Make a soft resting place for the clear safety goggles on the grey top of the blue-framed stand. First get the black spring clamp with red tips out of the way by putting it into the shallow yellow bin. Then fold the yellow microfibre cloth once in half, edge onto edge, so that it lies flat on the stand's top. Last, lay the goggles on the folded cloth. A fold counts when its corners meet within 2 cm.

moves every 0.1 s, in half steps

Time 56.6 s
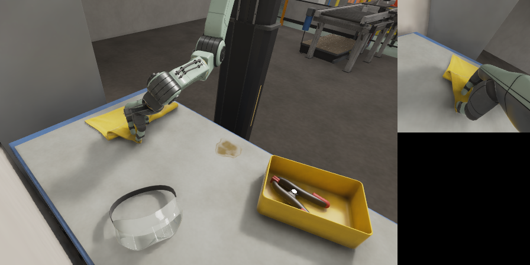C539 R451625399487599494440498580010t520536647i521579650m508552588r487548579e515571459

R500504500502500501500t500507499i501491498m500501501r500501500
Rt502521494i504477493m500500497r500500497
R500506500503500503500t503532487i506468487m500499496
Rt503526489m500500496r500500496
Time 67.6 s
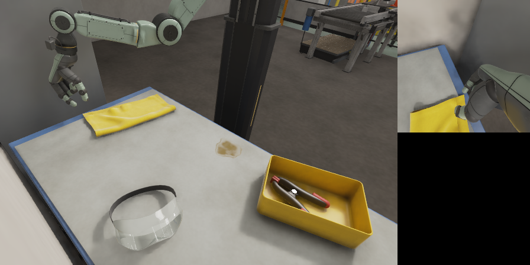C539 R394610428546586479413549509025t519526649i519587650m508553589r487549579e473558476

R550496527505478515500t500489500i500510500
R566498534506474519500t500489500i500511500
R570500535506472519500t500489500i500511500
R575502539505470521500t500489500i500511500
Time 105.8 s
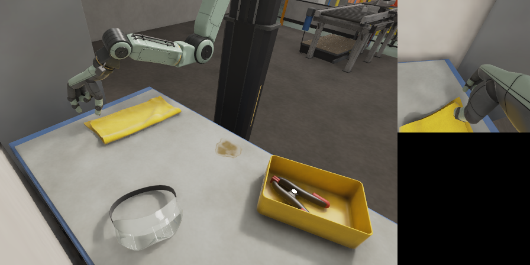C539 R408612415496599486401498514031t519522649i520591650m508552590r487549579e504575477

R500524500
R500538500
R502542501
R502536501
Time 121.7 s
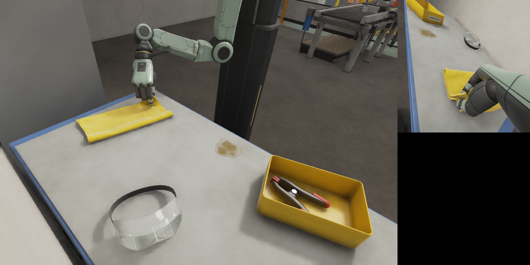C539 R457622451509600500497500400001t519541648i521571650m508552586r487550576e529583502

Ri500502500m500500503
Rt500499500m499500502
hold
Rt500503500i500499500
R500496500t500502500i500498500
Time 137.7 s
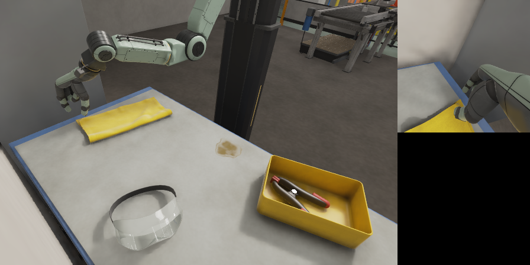C539 R396615417494599488404497527028t519523649i519588650m508553590r487549580e496571473

R501546498499498502500
R500534500
R502524501
R502516501t500502500i500498500
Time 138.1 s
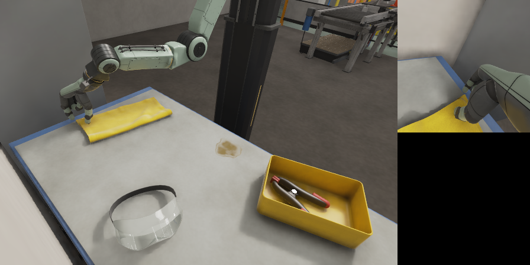C539 R396623417493599487403497526028t519523649i519588650m508553590r487549580e497572474

R503508499t500501500
R507504498t501505499i501494499m500500499r500500499
R510502497t500501500i500498500m499500500r500499500
R510502497t500503500i500496500
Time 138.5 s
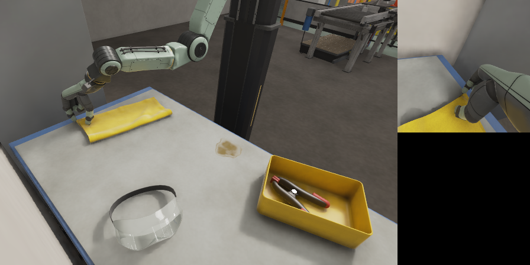C539 R397624416493599487403497526023t520527648i520585650m508552589r487549579e498572474

R508502497t500505501i500497501
R509502499t500508501i501494500
R509502499t500509501i501494500r500501500
R508502497t500509500i501492500
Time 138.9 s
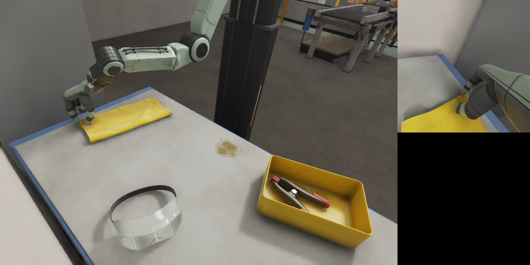C539 R399624416493599487403497526013t520534649i521580650m508552589r487548580e499573475

R508502497501500503500i500491500
R510502497t499505500i500494500
R507502498501502503500t499504500i500494500
R505502498500502504500t500503500i501494500
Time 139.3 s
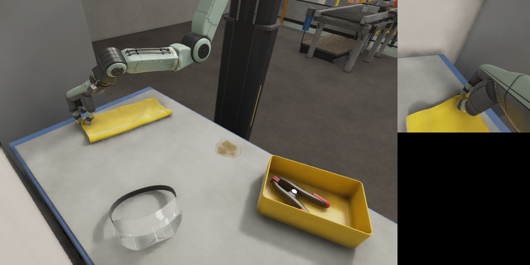C539 R401624415491599488404495526001t520542649i521572651m507552589r487549580e501574475

R503502499501500503500t500504500i501494500
Rt500504500i501493500
Rt500504500i501493499
Rt500506499i501492498
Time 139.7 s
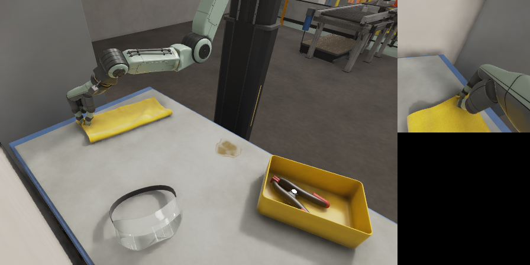C539 R401624415490599488404494526000t520544649i522567652m507553589r487549580e502574475

Rt499507499i501491497
Rt500509497i501491497m500500499r500500499
Rt501515495i503485495m501500496r500500496
Rt501521493i503480493
Rt501521493m500500496r500500496
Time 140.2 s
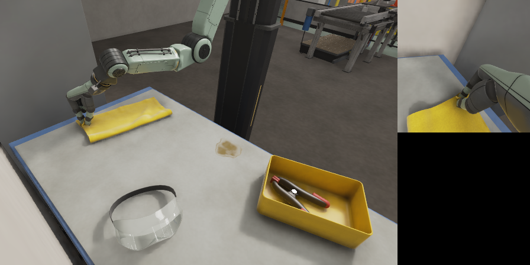C539 R401624415490599488404494526000t520543650i522563650m508553586r487549577e501574475

Rm500500496r500500497
R502502501m500500496r500500497
R504490500500500496500m500500496r500500497
R507476498497500490500m500500496r500501497
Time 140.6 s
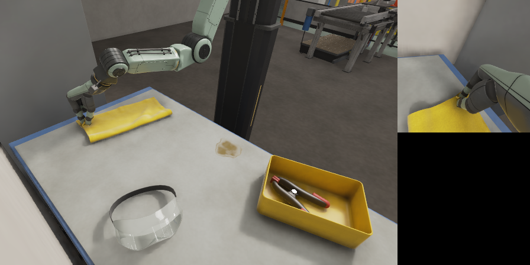C539 R402623415492599488404495526000t520544650i522563651m508553582r487549573e501574475

R507464498495498490500m500500496r500501497
R511460498498498489500m500500497r500501497
R515458495498498489500m500501497r500501497
R515458493497498490500
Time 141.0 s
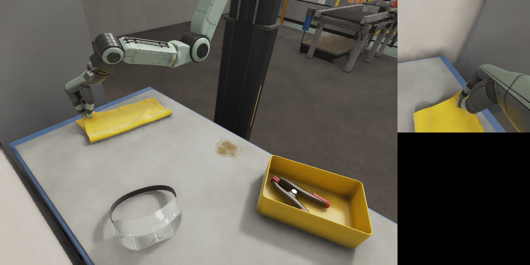C539 R404615415500599485403504525000t520544650i522563651m508553577r487550569e500573474

R515458493499498491500m500501498r500501498
R515458493499498491500r500501499
R512458496497500490500
R511460500497500490500
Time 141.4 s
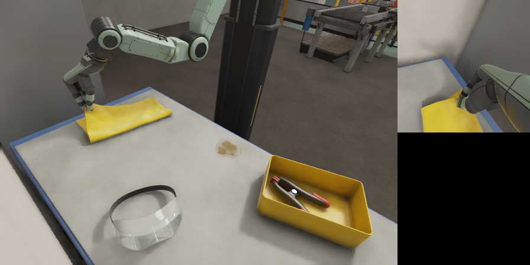C539 R408606413506598484404510524000t520544650i522563651m508554576r487551567e498572473

R506462502
R502470505500498496500
R500484504
hold
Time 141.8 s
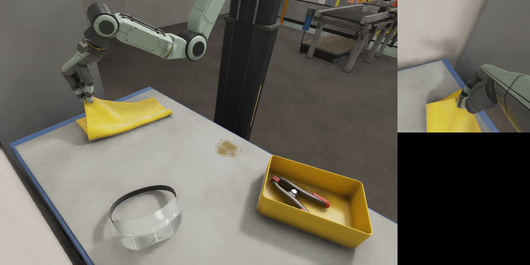C539 R409599414510598483404514524000t520543650i522563651m508554576r487551567e496571472

hold
hold
R493502508501500503500
R485504518502502505500
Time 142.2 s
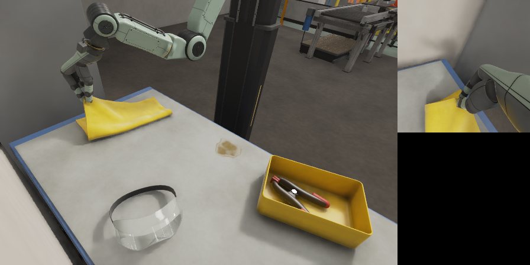C539 R408600415508598484404512524000t520543650i522563651m508554576r487551567e496571472

R483514517502502507500
R485524511502502511500
R486530510502502511500
R485530507502500511500
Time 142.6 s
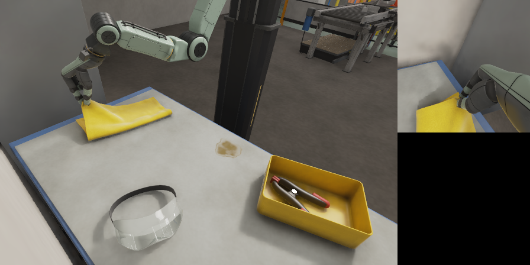C539 R404605418501599485403505525000t520544650i522563651m508554576r487551567e498572474

R485532507504502512500
R487532506504502512500
R489532502503502514500
R489532502503502514500
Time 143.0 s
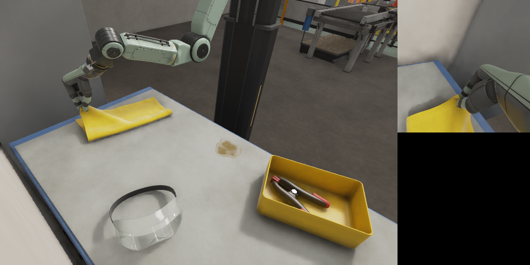C539 R400612419492599488404495526000t520544650i522563651m508554576r487551567e500574476

R491534501503502514500
R492534499503502516500
R493530497503502514500
R494524498502502511500
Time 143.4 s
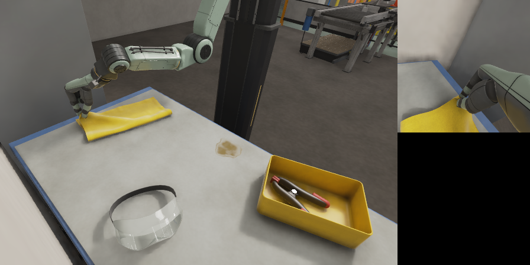C539 R398618419483598491405486528000t520544650i522563651m508554576r487551567e503575476

R498514499
R500504500501500503500
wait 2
Rt501517494i503484494m500500501r500500501
Rt500506497i501496498m500499506r500498505
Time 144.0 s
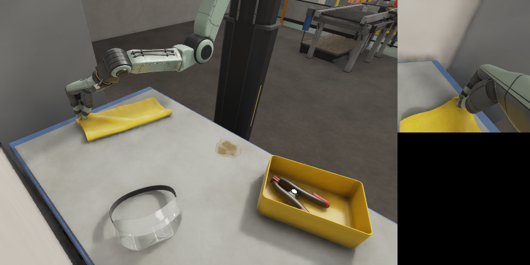C539 R398620419480598491405483528000t520544650i522564651m508554576r487551568e504575477

Rt500494499i499510500m500498509r500500508
Rt499491499i497517501m500500507r500498510
Rt499490500i497521500m500500508r500498508
Rt500493500i499511499m500500503r500498505
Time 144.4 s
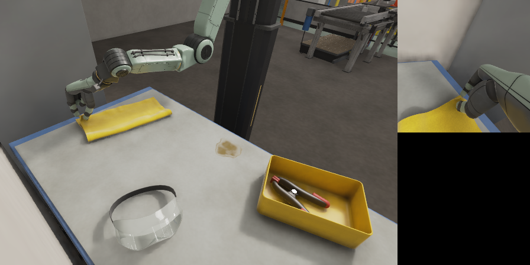C539 R398620419480597491406483528011t519536649i520577651m508553585r487549578e504575477

Rt500498500i500502499m500500503
Rm500500502
R500488500t500498500i499500500
R500468500t500495500i499504500m500500502
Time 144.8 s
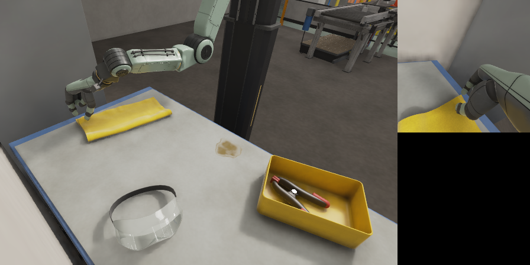C539 R398619419479597491406483528014t519533649i520580650m508552589r487548580e504575477

R503452499t500497500i500502500
R508446497t500495500i499505500
R518458498501492498500t500493500i499507500
R532482501504480495500t500490500i499510500
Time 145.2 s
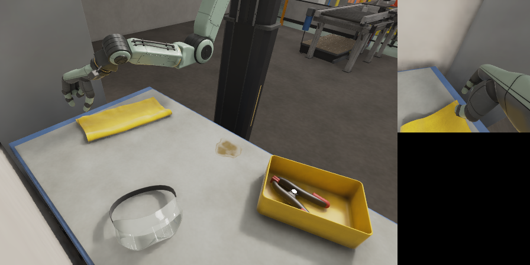C539 R399609418479597491405483527021t519529649i520584650m508553590r487548580e504575477

R545498504506466489500t500489500i500511500
R558502505507452488500t500488500i500511500
R566502506509446488500t500488500i500511500
R569502505511446489500t500488500i500511500
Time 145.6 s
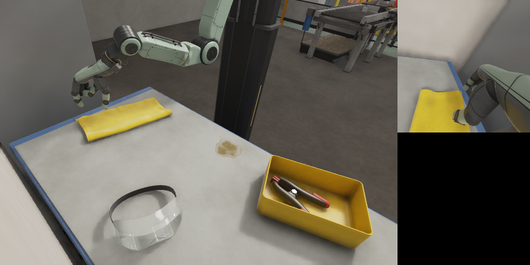C539 R410609419489599492401489497041t519515649i519597650m508553590r487548580e511579484

R563504503512446490500t500488500i500511500
R555506502512446490500
R544510502510456491500
R533520502505476493500
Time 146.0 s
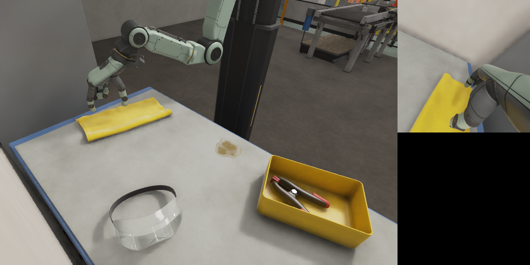C539 R425610420498600499411498455060t519502649i519610650m508553590r487548580e515581489

R521520501501492496500
hold
hold
hold
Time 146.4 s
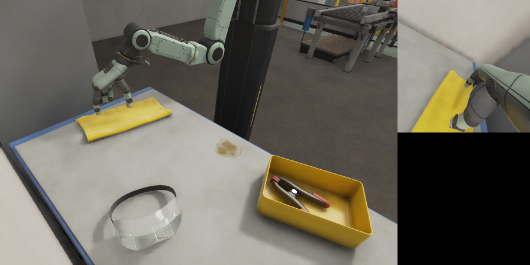C539 R428613421500600500412500452061t519501649i519610650m508553590r487548580e517581490

R500520500
R500538500
R500542500
R500538500
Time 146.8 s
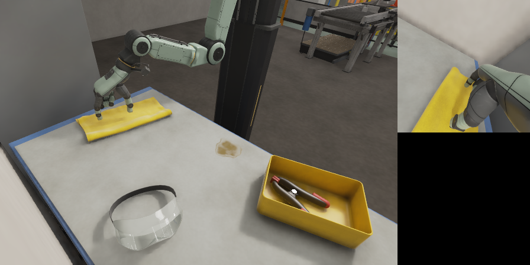C539 R428619421500600500412500452061t519501649i519610650m508553590r487548580e518581491

R499528502
R499518502
R500516500
R501514498
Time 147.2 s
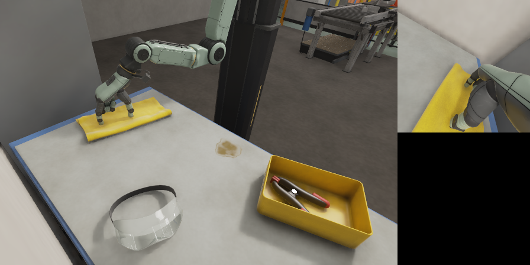C539 R428624421500600500412500452061t519501649i519610650m508553590r487548580e519582492

R507508492
R512506485
R513506482i500501499
R514504480t502501500i501501499
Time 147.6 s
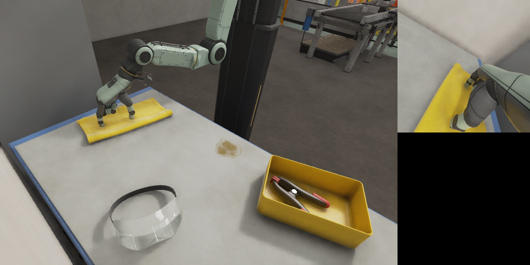C539 R429625419500600500412500452061t518501649i519610650m508553590r487548580e519582491

R514504480
R513504482
R509504488
Rt502500500
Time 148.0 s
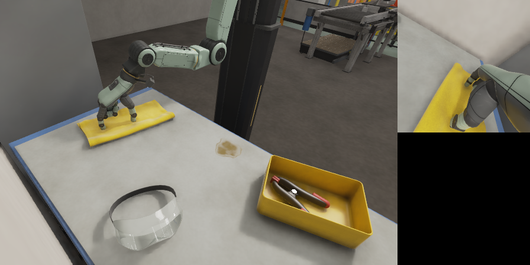C539 R432625415500600500412500452061t519502648i520611649m508553590r487548580e519581490

Ri500499501
hold
R502500501
R502486501
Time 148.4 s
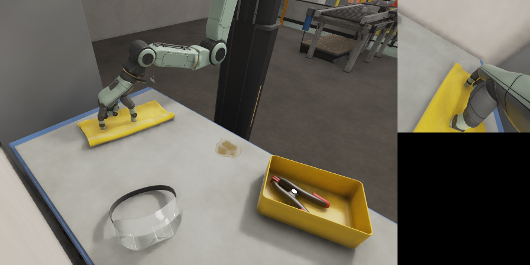C539 R432624415500600500412500452061t520502648i519611650m508553590r487548580e519582490

R500466500
R501450498
R500444500t499500500
R500438500
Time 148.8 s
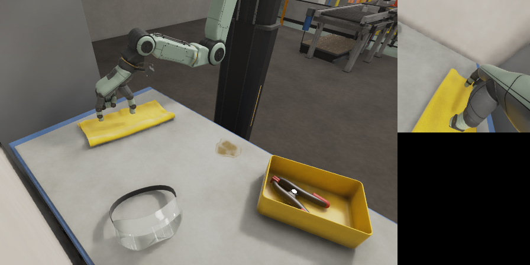C539 R432613415500600500412499452061t520502648i520611650m508553590r487548580e518581489

R501432496
R506424485
R512422468502496501500t500503500
R526446442507476505500t500506500i500496500
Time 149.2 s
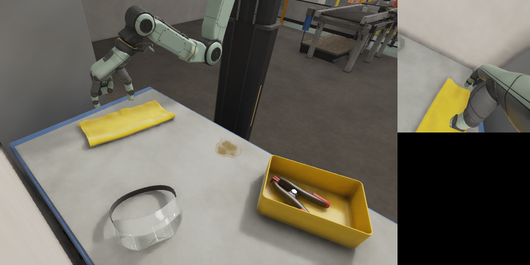C539 R434597410498600500414499449060t520503648i520610650m508553590r487548580e514579484

R540476417509458510500t500506500
R548494396510450512500t500505500
R553502388512450513500i500496500
R556504385510450512500i500499500
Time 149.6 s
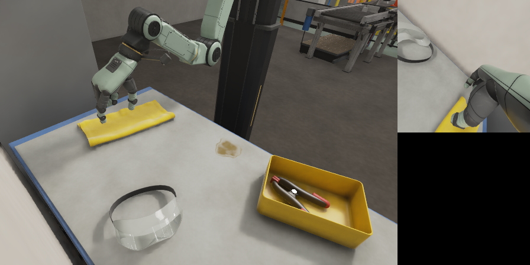C539 R443596390489599507435498424052t520508648i520606650m508553590r487548580e512577474

R555506382508450512500t500507500i500494500m500500498r500500498
R555506382508450512500t499500500i500499500m499500500r500500499
R557506383508450514500t500503500i500497500
R556506385503450516500t500497500i500501500m500500501r500500501
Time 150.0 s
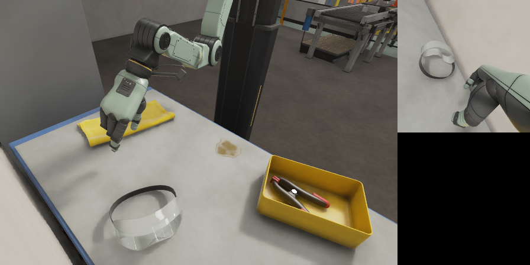C539 R457597361474596508473501404047t520511648i520603650m507553589r487548579e511571461

R556506386498450516500
R557506389496450516500
R555506388496448516500
R553506388496448518500
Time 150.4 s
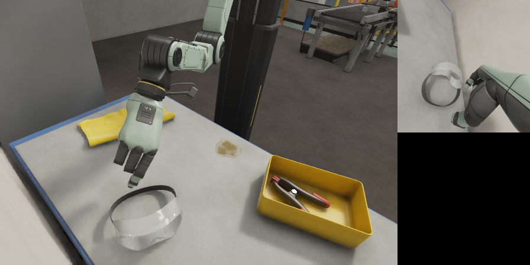C539 R469598335461592495512500401049t520510648i520603650m508553589r487548580e512564448

R552506391494450517500
R545508408494452515500
R536508428497454514500
R527514446496472509500
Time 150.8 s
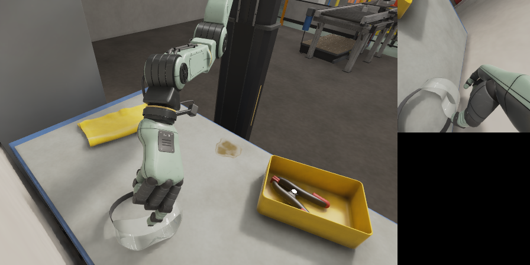C539 R478600316455587479545502411049t520509648i520603650m508553589r487548580e512554436

R518520458
R511516476
hold
hold
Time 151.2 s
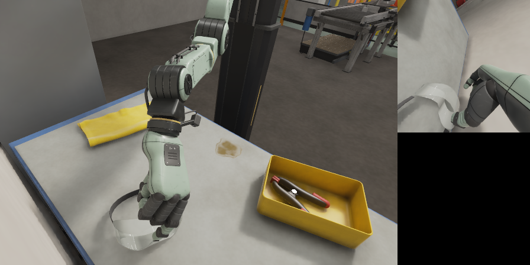C539 R480602311455587478546501411049t520509648i520603650m508553589r487548580e513550431

hold
hold
hold
R498502499
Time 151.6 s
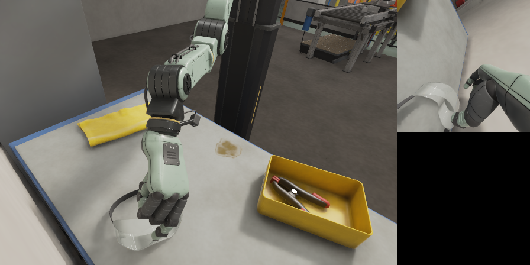C539 R480602311455587477546501411049t520509648i520603650m508553589r487548580e513551432

hold
hold
R500500500500498500500
hold
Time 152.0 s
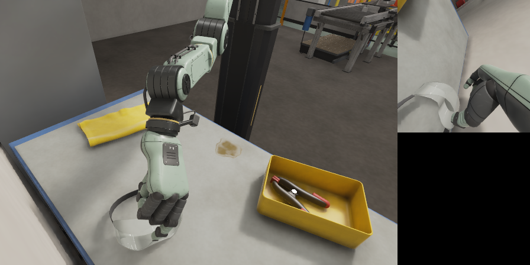C539 R480602311455587477547501411049t520509648i520603650m508553589r487548580e512550432

R500504500
R501522498500502500500
R501540496498504499500
R501544496498504499500
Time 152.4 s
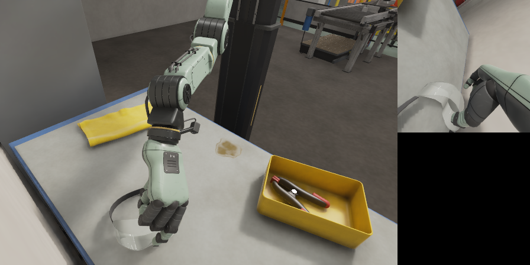C539 R480607311455587478545500411049t520509648i520603650m508553589r487548580e512550431

R501540498
R500532500
R502526501
R502516501
